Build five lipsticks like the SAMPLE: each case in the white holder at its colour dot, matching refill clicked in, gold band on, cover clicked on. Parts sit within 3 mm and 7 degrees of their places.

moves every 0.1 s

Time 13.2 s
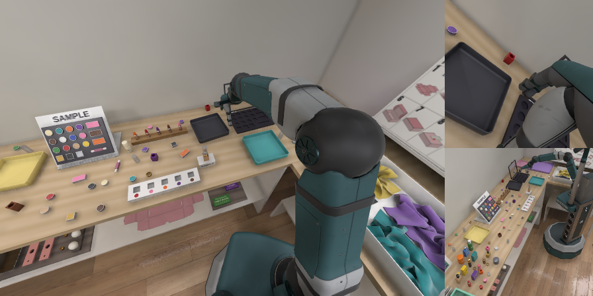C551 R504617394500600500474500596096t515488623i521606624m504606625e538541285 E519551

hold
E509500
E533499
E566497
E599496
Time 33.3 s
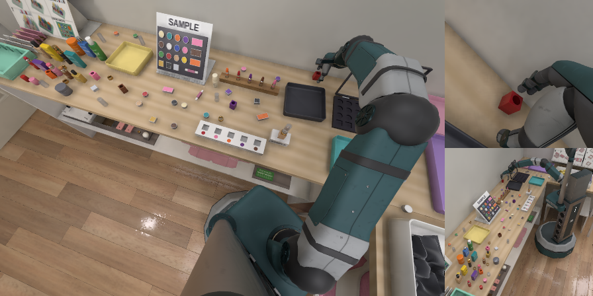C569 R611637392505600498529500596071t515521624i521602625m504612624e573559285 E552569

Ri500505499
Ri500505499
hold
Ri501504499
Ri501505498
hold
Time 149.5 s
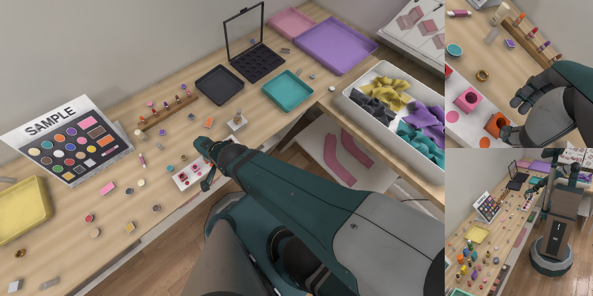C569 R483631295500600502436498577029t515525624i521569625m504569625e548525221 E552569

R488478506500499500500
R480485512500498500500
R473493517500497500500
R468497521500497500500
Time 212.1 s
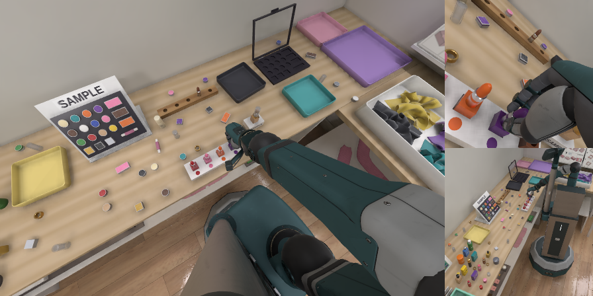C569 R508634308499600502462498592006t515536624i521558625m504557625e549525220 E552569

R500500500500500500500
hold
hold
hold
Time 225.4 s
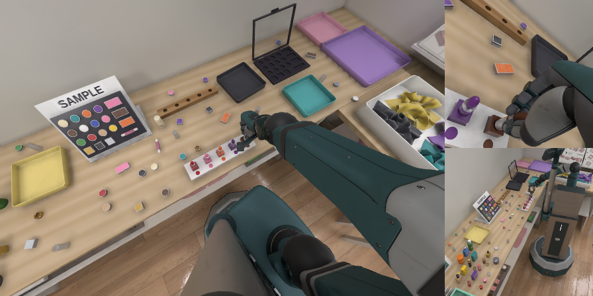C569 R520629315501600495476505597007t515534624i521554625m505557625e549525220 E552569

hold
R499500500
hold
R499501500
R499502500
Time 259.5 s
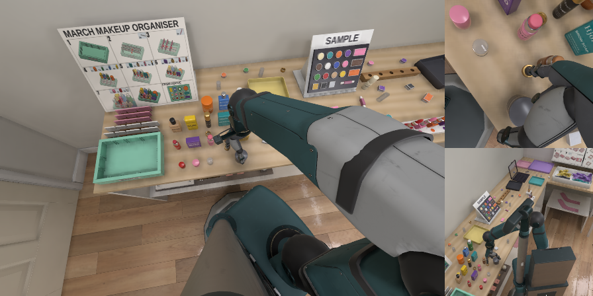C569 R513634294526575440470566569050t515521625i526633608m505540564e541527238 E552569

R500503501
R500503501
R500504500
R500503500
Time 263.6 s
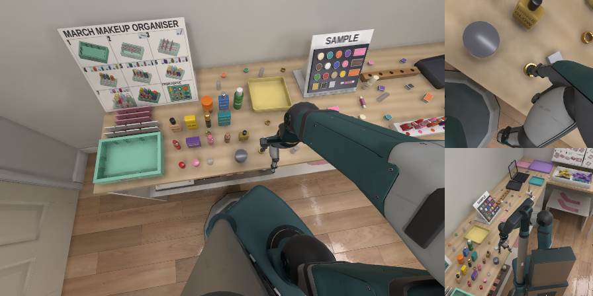C569 R542636287503576435497565576051t515521625i526634608m505540564e548525228 E552569

hold
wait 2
Ri500503497
hold
R500497500
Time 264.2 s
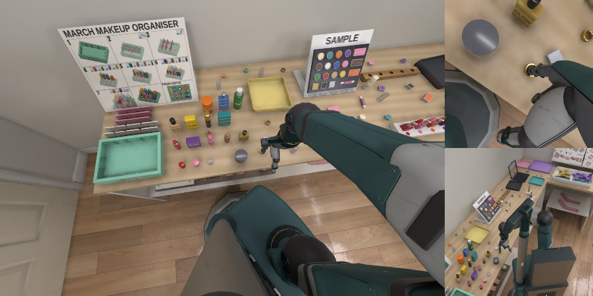C569 R542636287502576435497565576051t515521625i525634607m505540564e548525228 E552569

R500494500
R500491500
R500489500
R500486500
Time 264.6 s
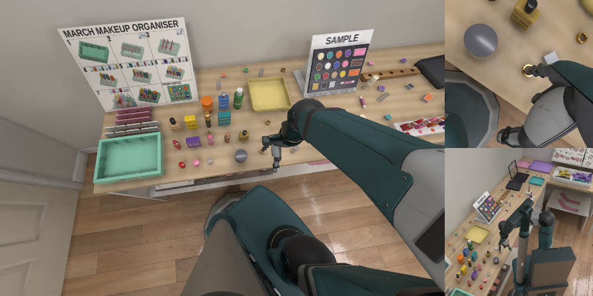C569 R542632287502576435497565576051t515521625i525634607m505540564e548525225 E552569

R499484500
R496482502499498500500
R494481504499496500500
R490480506500494500500
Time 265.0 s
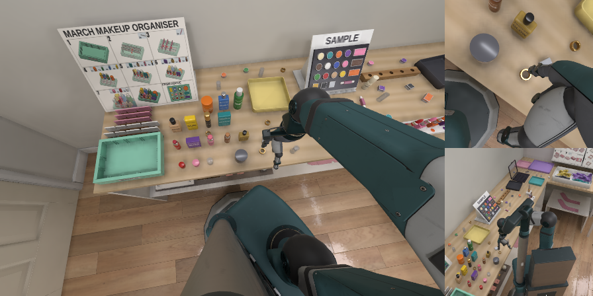C569 R541625288505576435494565575051t515521625i525634607m505540564e548525222 E552569

R487479508500492500500
R482479509500490500500
R479482511500489500500
R476487511500488500500
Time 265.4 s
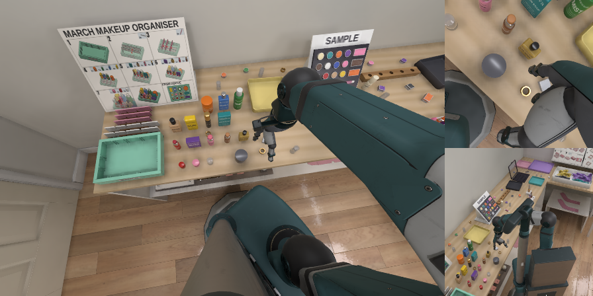C569 R533616292514576437483565574051t515521625i525634607m505540564e548525223 E552569

R473492512500487500500
R470497514500487500500
R468500516501487500500
R467501519501487501500
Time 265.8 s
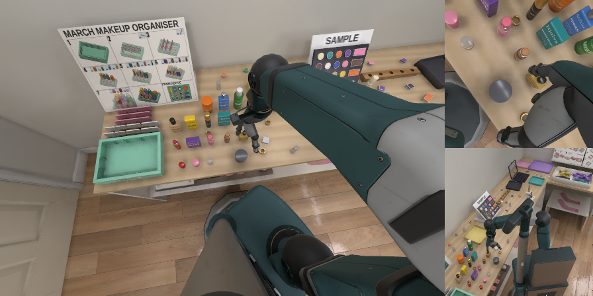C569 R520615298526576441468565570051t515521625i525634607m505540564e545525230 E552569

R466500520501487501500
R466500520501488501500
R466501519501489501500i501503497
R468502518501489501500
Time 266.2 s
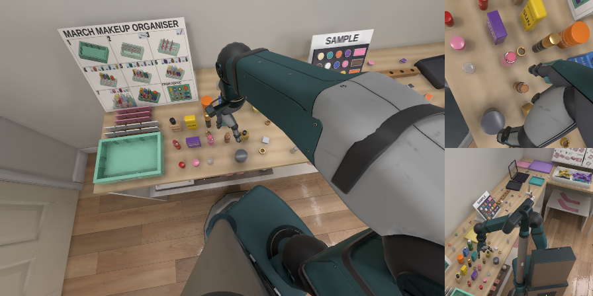C569 R506615307535577447456564563051t515521625i526635607m505540564e539528241 E552569

R470504516501490501500
R477510512501493501500i500503497
R485517508501496500500
R493522505501498500500
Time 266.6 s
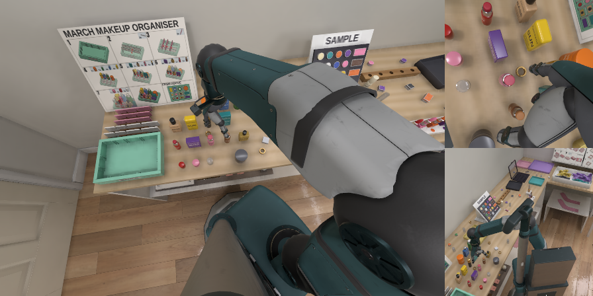C569 R497620312540578451450563559052t515521625i526636605m505540564e534531248 E552569

R498524503500499500500i500503497
R500522501
R500519501
R500515500i500503497
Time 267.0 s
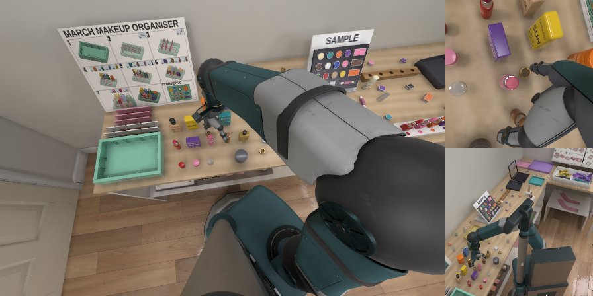C569 R497629312540577451450563559053t515521625i526638604m505540564e531533252 E552569

R500513499
R500510500i500503497
R500507500i501503497
R500505500
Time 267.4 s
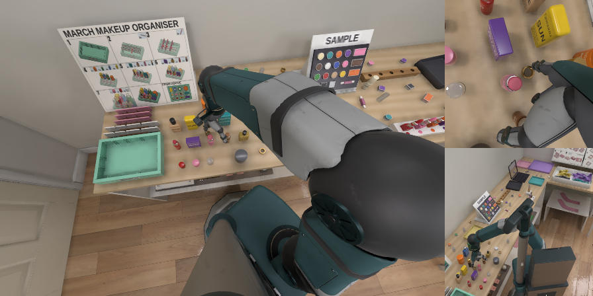C569 R497633312540577451450563559054t515521625i526641600m505540564e531533253 E552569

R500503499i501502497
Ri500502497
hold
hold
Ri500503497
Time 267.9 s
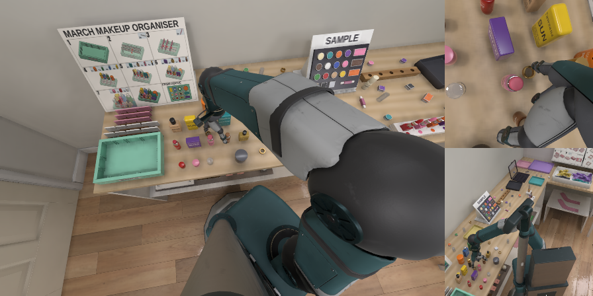C569 R497634312540578451450563559054t515521625i526641601m505540564e531534254 E552569

R501500499499500499500
R502499500497500499500
R502498501497500498500i500502497
R501498500496500498500i500502497
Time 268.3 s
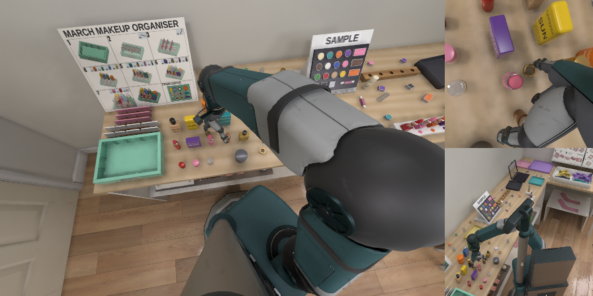C569 R497633312542575449451566557056t515521625i527644597m505540564e530534255 E552569

R501498499496501498500
R501498500496501498500i500499500
R502498500496500498500
R502499500496500498500i500499501
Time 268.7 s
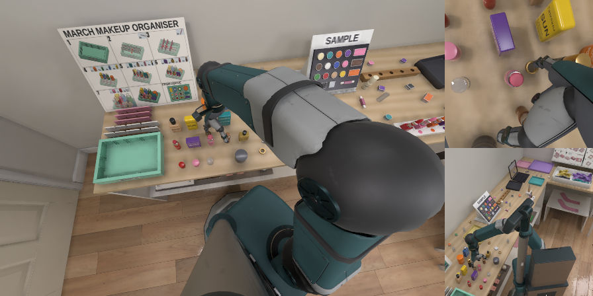C569 R498632312544571444453571553055t515521625i526643596m505540564e529535257 E552569

Ri500500501
R501499500498500499500
R501499499
hold
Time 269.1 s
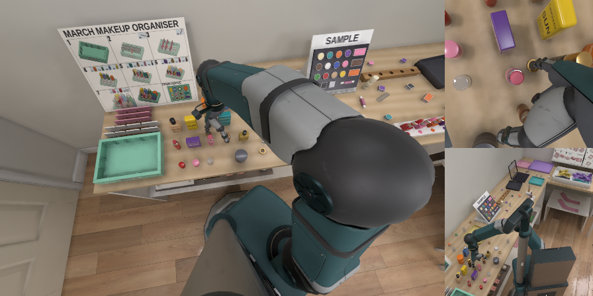C569 R499632312544569442454573551056t515521625i526643597m505540564e529536258 E552569

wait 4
R500501499
R501501499
R501501498
R501502498
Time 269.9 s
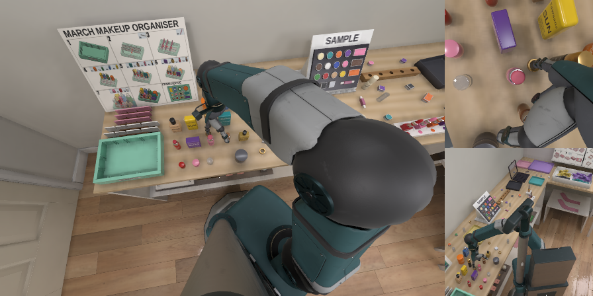C569 R499632311544569442454573551056t515521625i526643597m505540564e529536258 E552569

R500503499
R500503500
R500503500
R501503500
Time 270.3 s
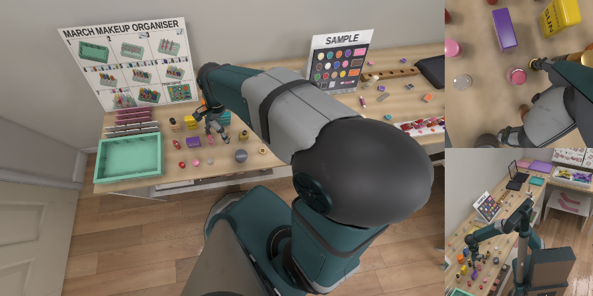C569 R499634311544569442454573551056t515521625i526643597m505540564e528536259 E552569

R501503500
R500503500
hold
R500501499
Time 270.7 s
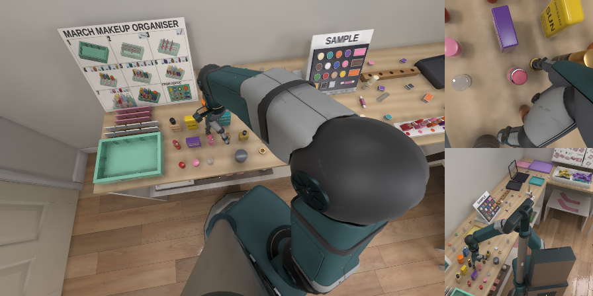C569 R499635311544569442454573551056t515521625i526643597m505540564e528537259 E552569

hold
R500500500
hold
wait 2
R501499500499500500500
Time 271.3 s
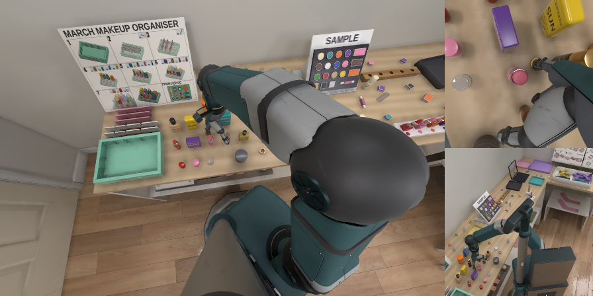C569 R499635311544569442454573551056t515521625i526643597m505540564e528537259 E552569

R501499501499501499500
R502499502498501499500
R502499502498501499500
R502498502498501499500
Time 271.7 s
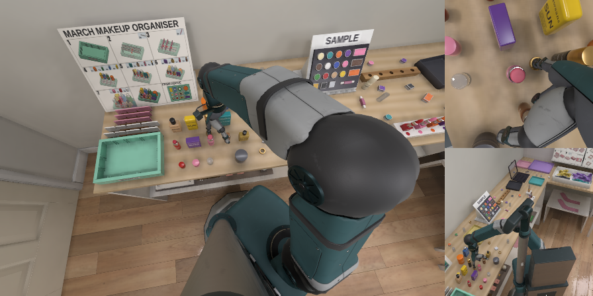C569 R500634312545567440456575550056t515521625i526643597m505540564e528537260 E552569

R503497502497501499500
R504497503497501498500
R504498503497501498500
R504498504497501498500
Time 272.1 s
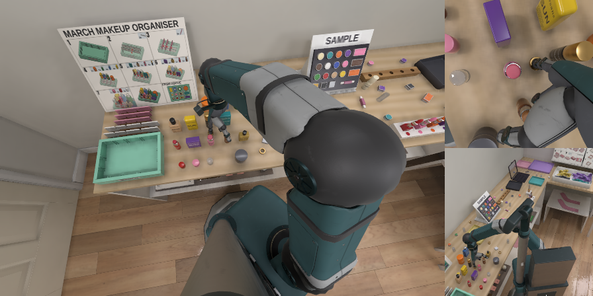C569 R501633313545563437458578547056t515521625i526643597m505540564e528539262 E552569

R505497504497502498500
R507498504497502499500
R509499503498502499500
R511500503499503499500
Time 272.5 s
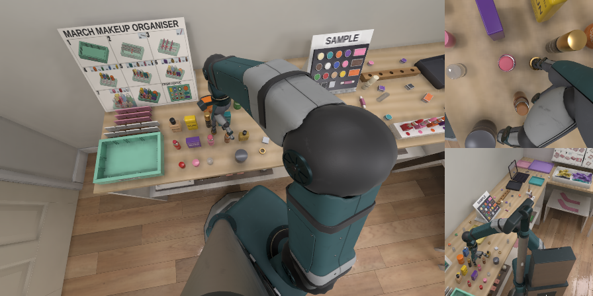C569 R504632314544560433461580546056t515521625i526643597m505540564e528540265 E552569

R511500502499503500500
R511500500500503500500
R510499499500503500500
R511499499499503499500
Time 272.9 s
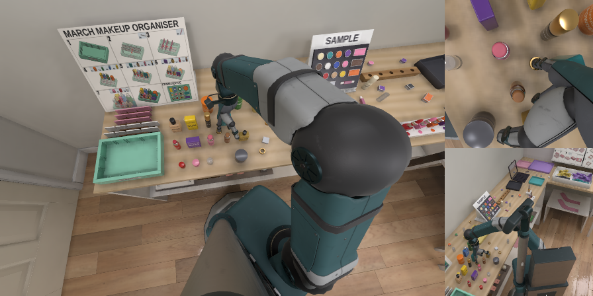C569 R509632314541559431463580547056t515521625i526643597m505540564e531539265 E552569

R510499499498503499500
R510500500498503499500
R510499500498503499500
R509499501497502499500
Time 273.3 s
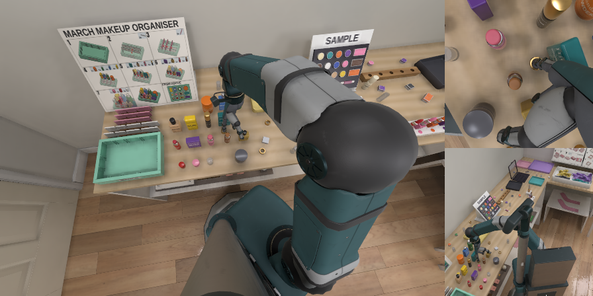C569 R513632314538556427467582546056t515521625i526643597m505540564e532539265 E552569

R507498502497502499500
R506498502497502499500
R506498502496502499500
R505499502496501499500
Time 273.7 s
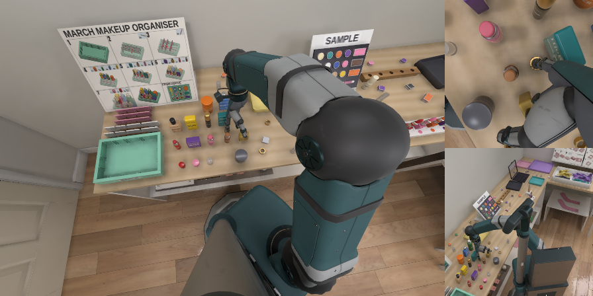C569 R516631315537552423469585543056t515521625i526643597m505540564e533541268 E552569

R505499503496501499500
R506499502497502499500
R507498503497502499500
R508498503497503499500
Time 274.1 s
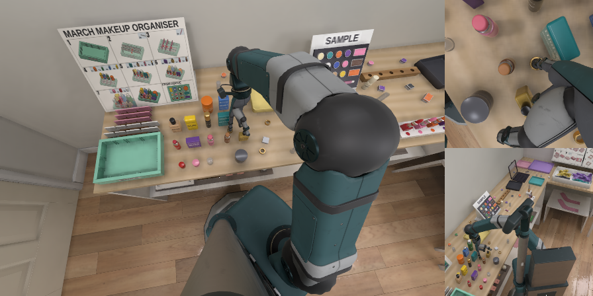C569 R519630316536548420471587539056t515521625i526643597m505540564e534542270 E552569

R508499503497503499500
R510499503499503500500
R510499502500503500500
R510499501501503500500
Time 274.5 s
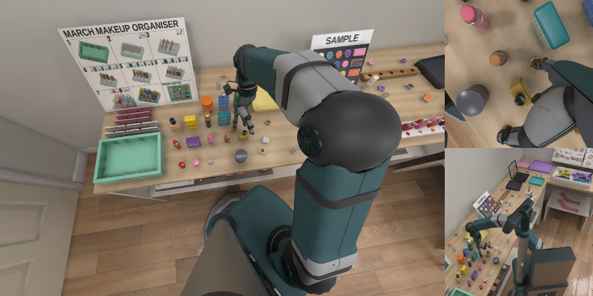C569 R523630317533547418474588539056t515521625i526643597m505540564e536543272 E552569

R510499501501504500500
R510499500501504500500
R509500498502504500500
R508501498502503500500
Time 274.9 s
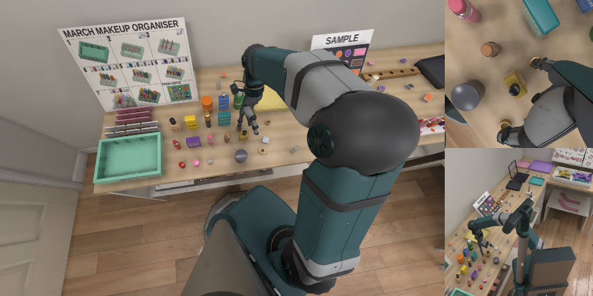C569 R527630317528548417476587543056t515521625i526643597m505540564e538542271 E552569

R508501499502503500500
R508501499502503500500
R507501499502504500500
R507501499502504500500
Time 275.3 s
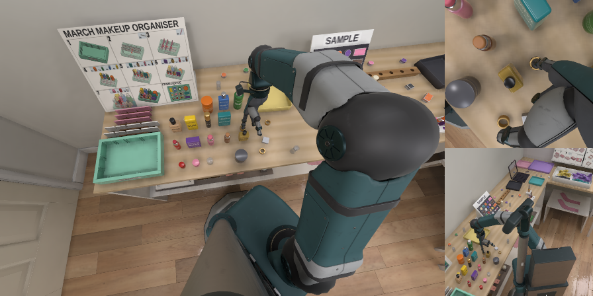C569 R530630317524551417479586546056t515521625i526643597m505540564e540540269 E552569

R507501498502503500500
R507501498502503500500
R506500499502503500500
R506501499502504500500
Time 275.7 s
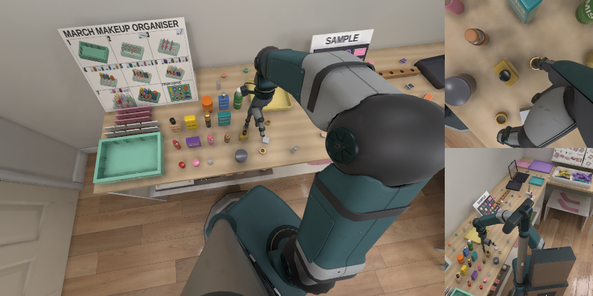C569 R533631316520553418481585550056t515521625i526643597m505540564e542539267 E552569

R506501498502504500500
R506500498502503500500
R506500498502503500500
R505501498502503500500
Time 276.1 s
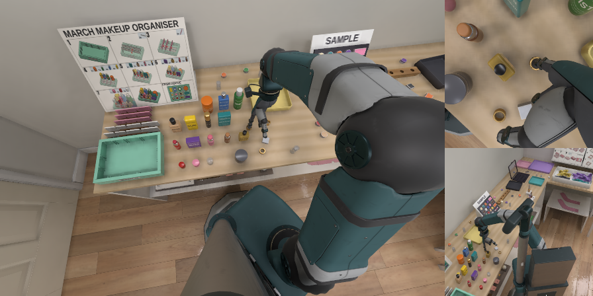C569 R536631316516555418484583553056t515521625i526643597m505540564e543538265 E552569

R504501498502503500500
R504500499502502500500
R504500499502502500500
R503500499501502500500
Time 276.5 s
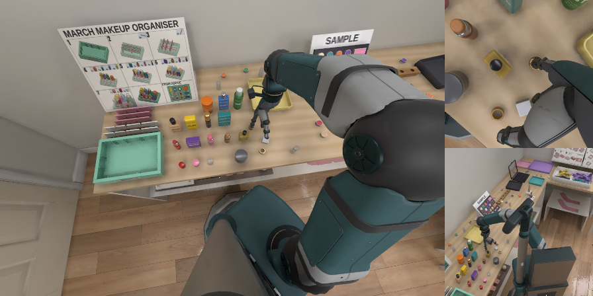C569 R537632315514557419486582556056t515521625i526643597m505540564e544537264 E552569

R502500500
R501500500500501500500
hold
hold
R500500500
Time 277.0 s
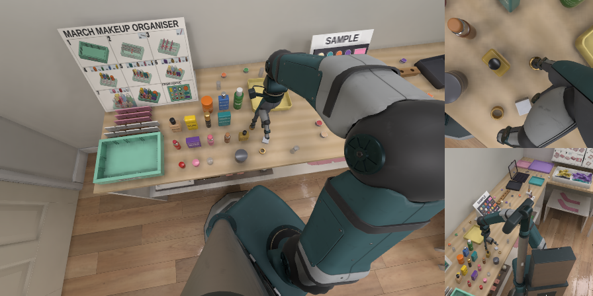C569 R538632315513557419487582556056t515521625i526643597m505540564e545536263 E552569

hold
R500498500
R500495500
R500492500
R500490500
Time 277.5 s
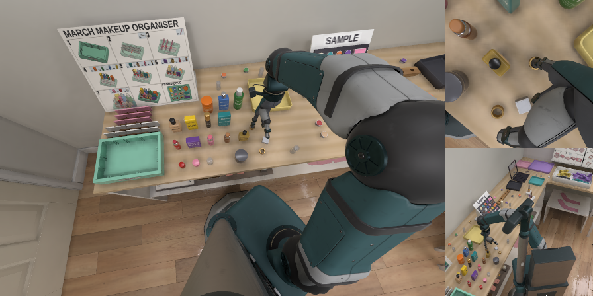C569 R538630315513557419487582556056t515521625i526643597m505540564e545536263 E552569

R500489500
R500488500
R500492499
hold
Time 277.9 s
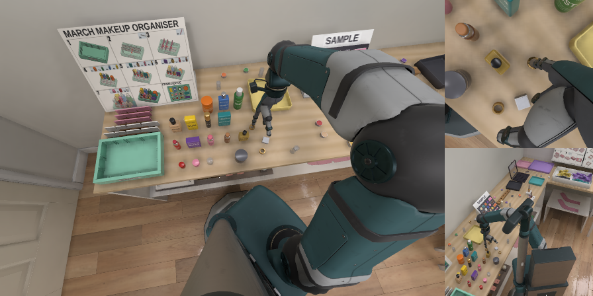C569 R538626315513558419487582556056t515521625i526643597m505540564e545535261 E552569

R500500500
hold
Rt500499500i498485514m500497516
R501497503502500500500i495445528m499516552
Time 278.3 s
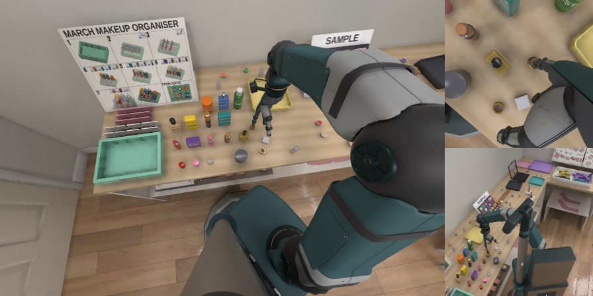C569 R538626315513557419487582556054t515521625i526640600m505539567e545535261 E552569

R502495507505501500500i495447525m499534559
R503493510507502500500i497461512
R503492511508503500500i499481502m499523514
R503489514509503500500i500487500
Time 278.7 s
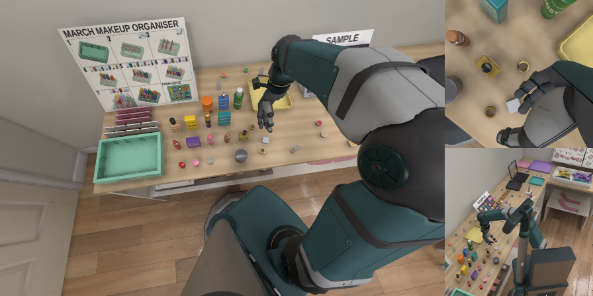C569 R538623319511564424488577563043t515520625i521586625m504571625e546534259 E552569

R504487516511503500500i500488500
R506485519512503501500i500492500
R507485521514504501500
R508485526515505501500
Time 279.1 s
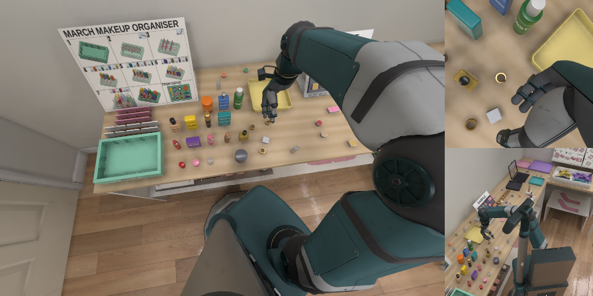C569 R541618327507576436491565576038t515520625i521574625m504573626e547532255 E552569

R510484531516505501500
R512487536516505501500
R514492540516505500500
R515499543514505500500
